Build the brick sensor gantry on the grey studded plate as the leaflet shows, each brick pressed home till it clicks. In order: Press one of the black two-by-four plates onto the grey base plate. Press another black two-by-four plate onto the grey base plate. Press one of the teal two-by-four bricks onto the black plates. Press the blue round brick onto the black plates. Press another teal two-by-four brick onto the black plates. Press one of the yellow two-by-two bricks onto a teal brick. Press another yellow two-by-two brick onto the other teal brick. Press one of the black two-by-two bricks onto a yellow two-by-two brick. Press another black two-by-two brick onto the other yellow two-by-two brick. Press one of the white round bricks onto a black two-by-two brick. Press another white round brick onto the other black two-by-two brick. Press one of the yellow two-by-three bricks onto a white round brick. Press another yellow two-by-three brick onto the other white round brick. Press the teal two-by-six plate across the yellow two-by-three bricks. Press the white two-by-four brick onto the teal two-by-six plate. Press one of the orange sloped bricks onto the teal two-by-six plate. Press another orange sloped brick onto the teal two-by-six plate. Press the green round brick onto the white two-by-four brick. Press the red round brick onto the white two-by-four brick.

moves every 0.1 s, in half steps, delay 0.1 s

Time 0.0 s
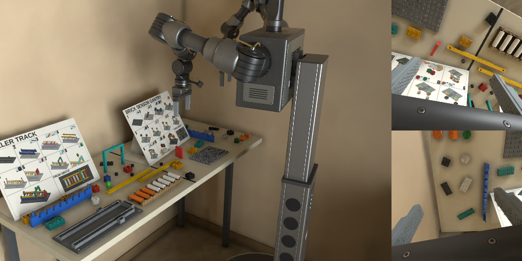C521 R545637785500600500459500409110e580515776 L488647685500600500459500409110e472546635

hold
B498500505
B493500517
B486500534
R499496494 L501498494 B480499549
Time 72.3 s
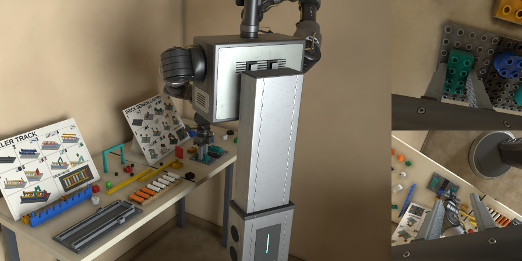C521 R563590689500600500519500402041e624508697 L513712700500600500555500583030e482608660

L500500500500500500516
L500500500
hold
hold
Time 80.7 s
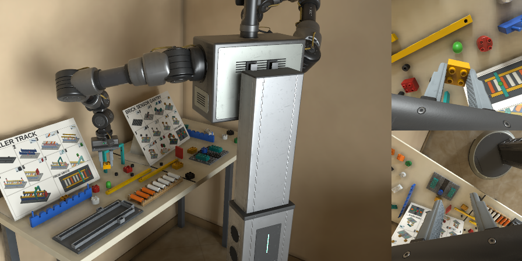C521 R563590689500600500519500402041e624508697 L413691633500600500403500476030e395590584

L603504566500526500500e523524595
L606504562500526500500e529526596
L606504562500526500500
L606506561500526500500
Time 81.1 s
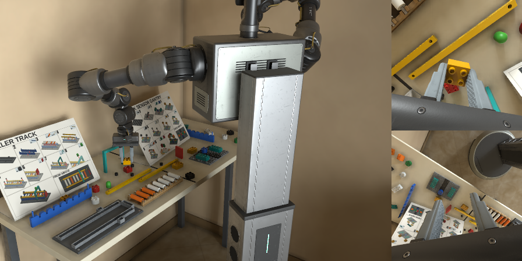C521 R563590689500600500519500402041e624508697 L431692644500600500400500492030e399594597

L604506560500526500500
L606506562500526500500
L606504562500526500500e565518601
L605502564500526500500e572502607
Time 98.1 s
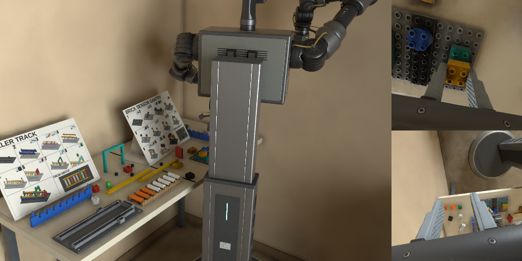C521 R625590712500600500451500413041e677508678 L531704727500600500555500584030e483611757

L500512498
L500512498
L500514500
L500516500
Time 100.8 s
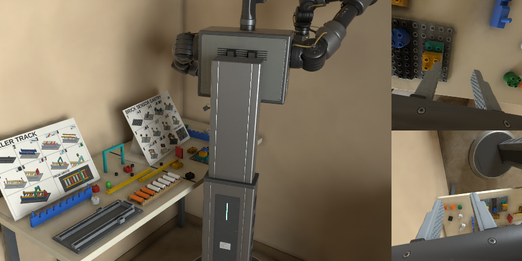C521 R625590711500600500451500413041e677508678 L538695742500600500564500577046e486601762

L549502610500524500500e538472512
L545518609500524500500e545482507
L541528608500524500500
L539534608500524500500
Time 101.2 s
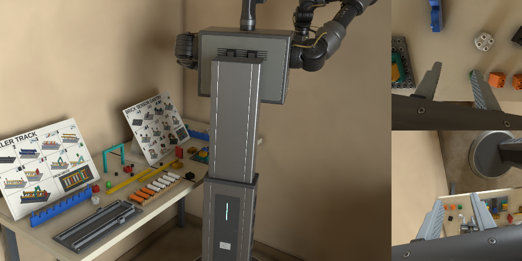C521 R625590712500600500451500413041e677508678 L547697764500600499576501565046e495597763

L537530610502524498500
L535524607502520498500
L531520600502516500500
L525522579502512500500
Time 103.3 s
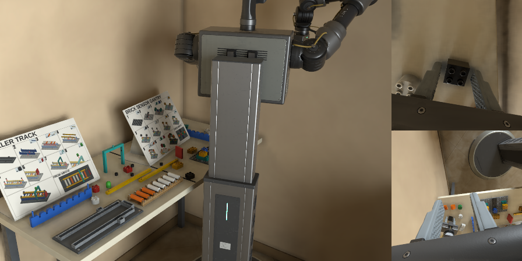C521 R625590712500600500451500413041e677508678 L556713791500600500586500552046e522607754

L500500500500500500460
L500500500500500500462
hold
hold
L496486497500498500500
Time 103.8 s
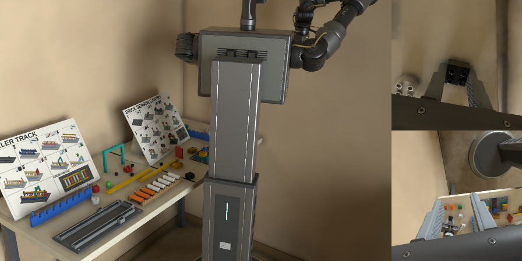C521 R625590712500600500451500413041e677508678 L556713791500600500586500551030e522607754

L496460491
L488444471500494500500
L476444438498490500500e410452541
L466454409498484500500e402468529
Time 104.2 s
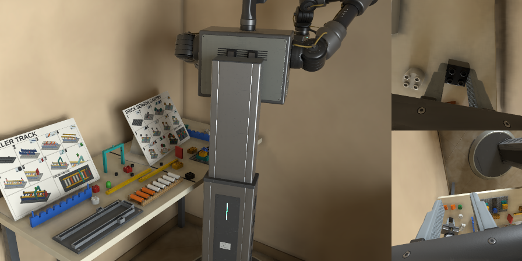C521 R625590712500600500451500413041e677508678 L554706788500600501584500554030e510600761

L462462394498480500500e409482518
L462472388498476500500
L462478386498476500500
L462484386498476500500
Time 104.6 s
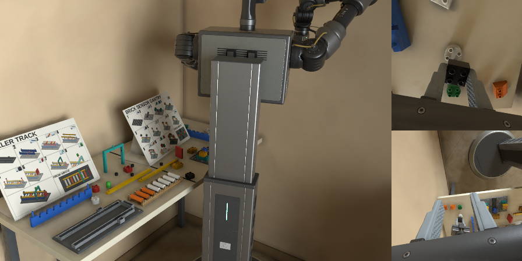C521 R625590711500600500451500413041e677508678 L548699770500600501577499563030e497598763

L460488386498476502500
L457490383498476502500
L454492386500476502500e475520491
L455496393500478500500e487512493
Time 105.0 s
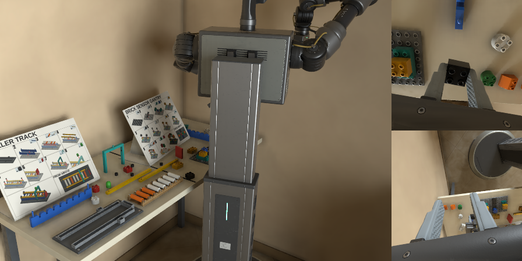C521 R625590712500600500451500413041e677508678 L540696748500600500566499575030e487601762

L457502403498482500500e498504498
L464510425498488500500e503510495
L477520452498494502500
L488522477
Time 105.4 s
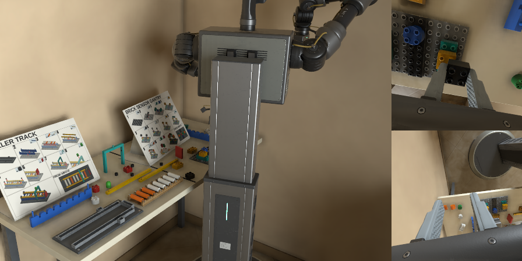C521 R625590711500600500451500413041e677508678 L532696729501600501556499583030e485603761

hold
hold
hold
L500506498502498500500
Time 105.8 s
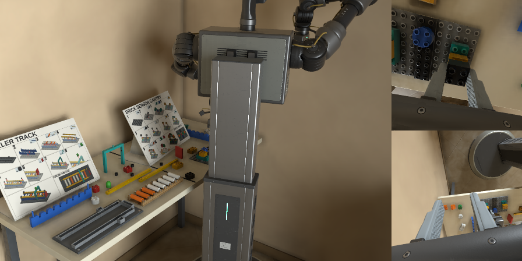C521 R625590712500600500451500413041e677508678 L531699727500600500555500583030e485606760

L502512498
L502514498
L502512500
L500514500
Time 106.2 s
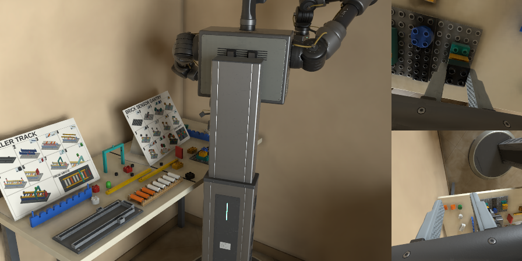C521 R625590712500600500451500413041e677508678 L531701726499600501555500584030e486608759

L500518502
L500522502
L500526502
hold
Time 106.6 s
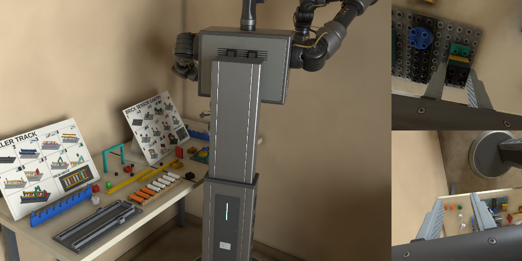C521 R625590711500600500451500413041e677508679 L531702726499600501555500584031e486608758

L498516500
L498510500
L498504500
L498502500
hold
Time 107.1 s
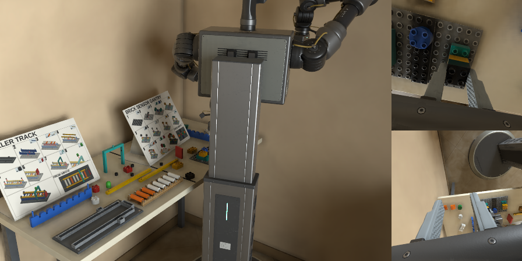C521 R625590711500600500451500413041e677508678 L531702726499600501555500584030e486608758

hold
hold
L500502500
L500502500500500500516
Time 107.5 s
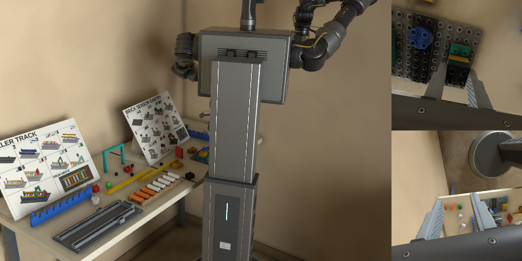C521 R625590711500600500451500413041e677508678 L531702726499600501555500584030e485608758

hold
hold
hold
hold
hold
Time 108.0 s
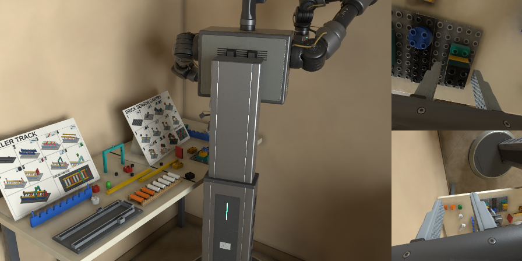C521 R625590712500600500451500413041e677508678 L531702727499600501555500584046e485609758

L500486498
L503460496500498500500
L521442488500490500500e547454522
L544438472500482500500e589442524
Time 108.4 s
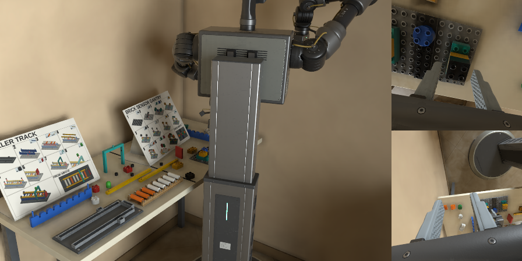C521 R624590712500600500451500413041e677508678 L532696726500600501552499585046e488604760

L561444459498476500500e619436518
L566452456498474500500e620448504
L557466463500480500500
L541482472500486500500
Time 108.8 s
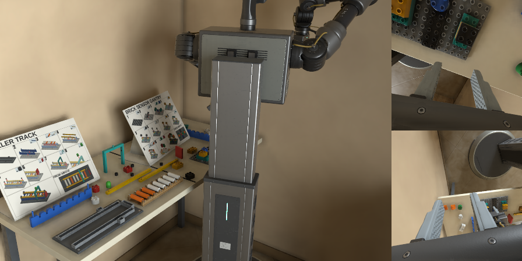C521 R625590711500600500451500413041e677508679 L544687718500600501538499592046e510594762

L522494482
hold
hold
hold
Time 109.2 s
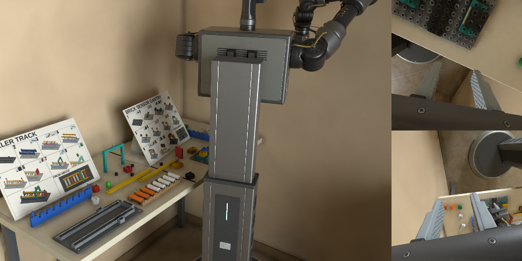C521 R625590712500600500451500413041e677508678 L547686716500600501536499593046e515594761

hold
hold
B499500505
B496500515
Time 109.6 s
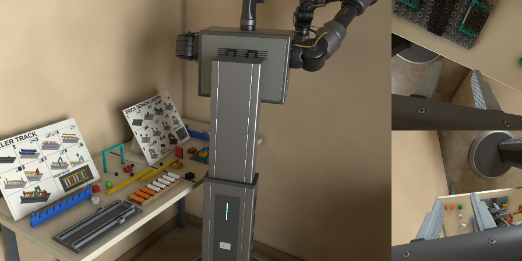C521 R625590712500600500451500413041e677508678 L547686716500600501536499593046e515594761

B493500526
L496500499500498500500 B490500536
R494498499 B487499546
B484499554
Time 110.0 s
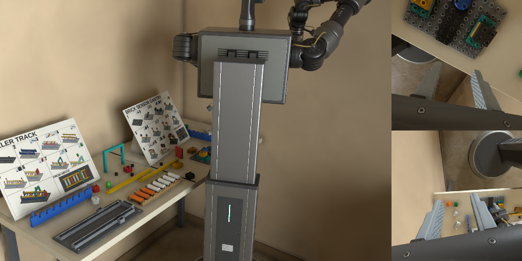C521 R616590715500600500461500408041e671508688 L538686711500600500525500597046e501595753

B482499561
B481499567
B480499573
R498500500 B478498577
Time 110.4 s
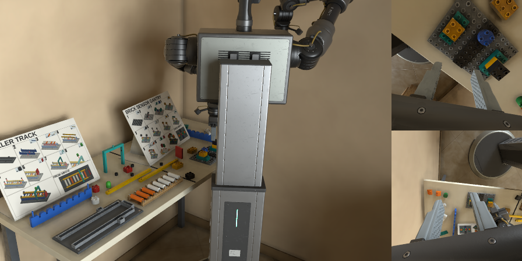C521 R597590719500600500480500402041e657508703 L522686699500600500505500600046e477595733

B477498580
L498498498 B478498578
B478498579
B478498576
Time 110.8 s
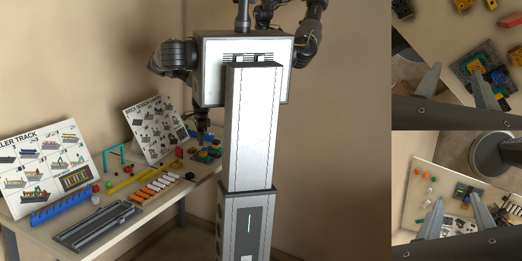C521 R574590718500600500504500400041e636508717 L506686681500600500481500598046e455594703

B478498574
B480499568
B482499563
B485499555
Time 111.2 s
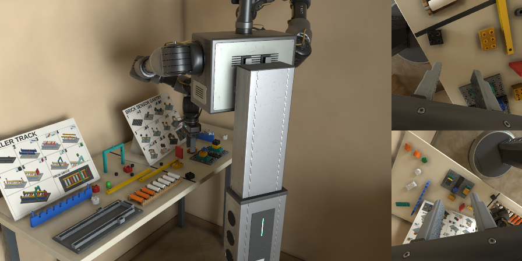C521 R556590712500600500524500403041e616508724 L497686662500600500461499592046e442594673

B487499550
R504500503 B489499540
B492499529
B495500518
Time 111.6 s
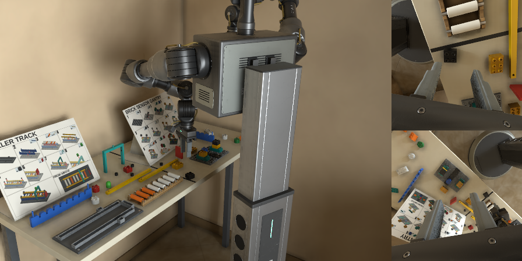C521 R546590708500600500535500406041e606508727 L493686651500600500451500587046e437594657

L502500502 B498500508
hold
R502502502
hold
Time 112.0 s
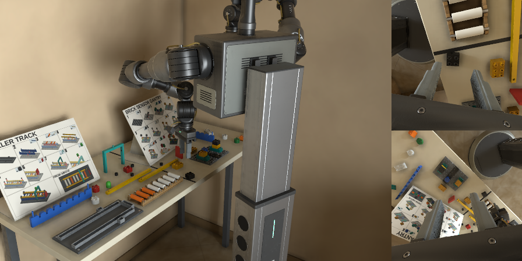C521 R544590707500600500537500407041e603508727 L492686649500600500449500586046e436594652

hold
L500500498
hold
hold
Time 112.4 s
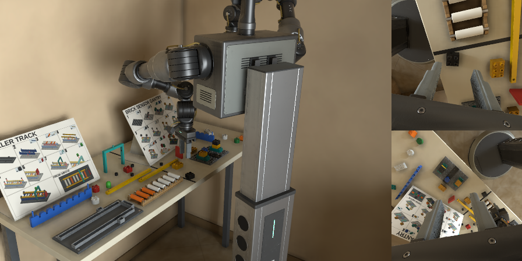C521 R544590707500600500538500407041e603508727 L492686649500600500449500586046e436594652

hold
L507516504500496500500
L513534505500490500500
L521556506500484500500
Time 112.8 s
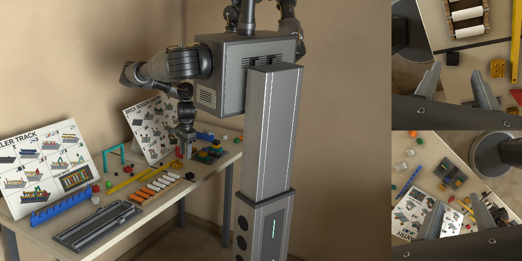C521 R544590707500600500538500407041e603508727 L494689650500600500446500584046e438597652

L523568509500480500500
L523570509500480500500
L519564508500482498500
L511550504
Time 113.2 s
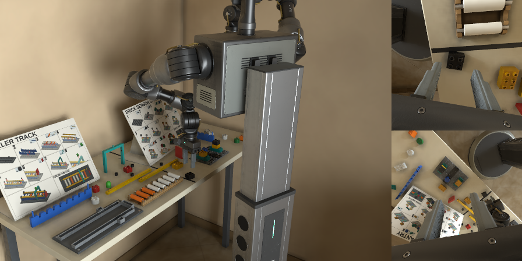C521 R544590707500600500538500407041e603508727 L498701651500600500437500578046e441606651

L504536501502496500500
L500518500
L500506500
hold
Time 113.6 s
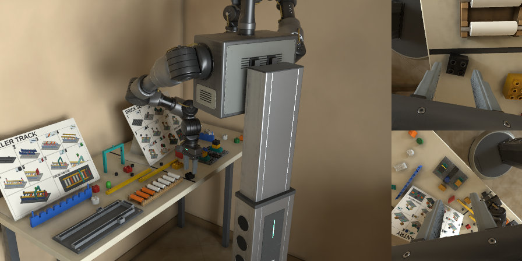C521 R544590707500600500538500407041e603508727 L498707652500600500435500576046e443612648

hold
L500518500
L498534500500498500500e502516490
L498536498
L500522500
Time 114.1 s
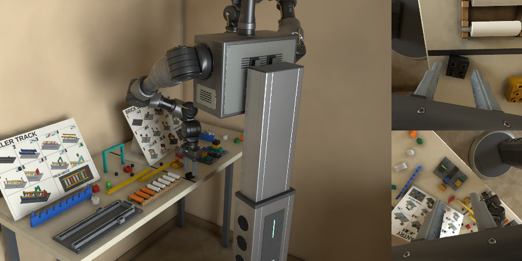C521 R544590707500600500538500407041e603508727 L498711652500600500434500575046e443615647

L500512500
L500504500
hold
hold
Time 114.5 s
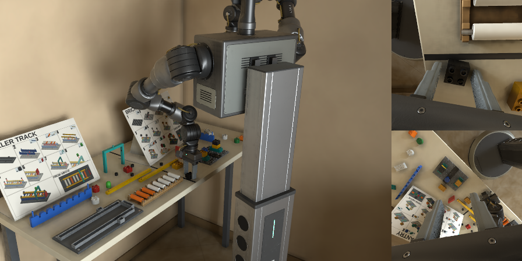C521 R544590707500600500538500407041e603508728 L498713652500600500434500575046e444616646

hold
L500500500500500500460
L500500500500500500460
L500500500500500500460
L500500500500500500466
hold
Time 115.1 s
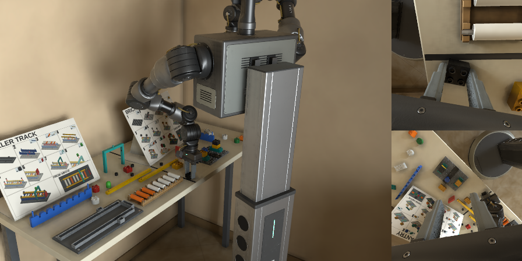C521 R544590707500600500538500407041e603508727 L498713652500600500434500575031e444616646

hold
L500486502
L503462507
L507448528500496500500
L517448557498490500500
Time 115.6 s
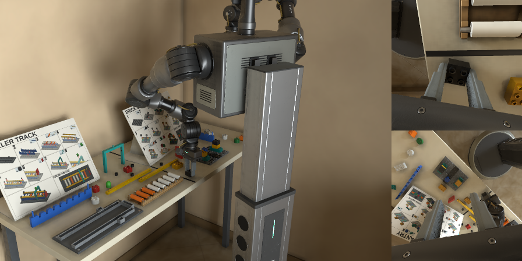C521 R544590707500600500538500407041e603508727 L498709653500600501434499575030e443614647

L522456580498486500500
L528462593500484500500e540462545
L532466601500482500500e546462546
L537468599500482500500
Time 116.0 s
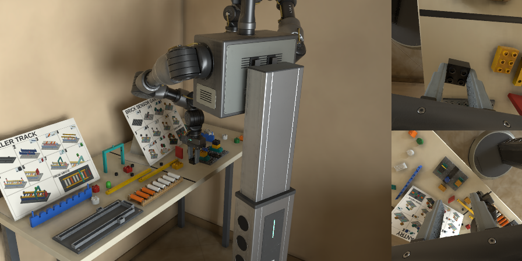C521 R544590707500600500538500407041e603508727 L504700671500600500426500567030e451605657

L539472598502480500500
L539480600502482500500
L536490595502484500500
L529498588500488500500
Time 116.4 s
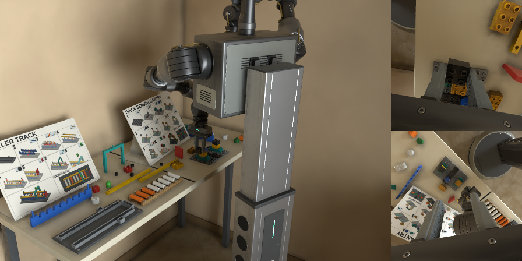C521 R544590707500600500538500407041e603508727 L510696688500600500419500558030e460601663

L521508566
L512520539
L505522515502498500500
L501512504
